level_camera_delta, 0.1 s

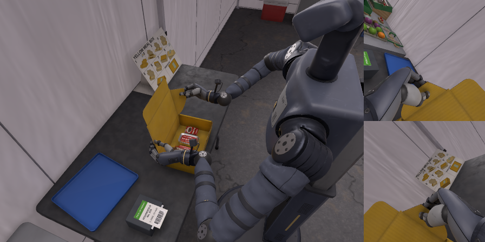R -24 783 922, -97 8 -22, -22 4 98, 0, tips 15 40 124, 20 53 126, 5 52 125, -13 51 122, -28 52 110. L -140 787 599, -61 8 79, 79 -4 61, 0, tips 15 -40 124, 21 -53 125, 4 -51 125, -12 -51 121, -27 -52 110. Base. Camera 1759, -2 73 68, 100 3 0

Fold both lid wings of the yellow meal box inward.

R499500496499505500500t503524489i500485494m499495497r501497499l501498499 L503499504501495500500t503477490i499511496m501510494r501503499l501503499 B500500500
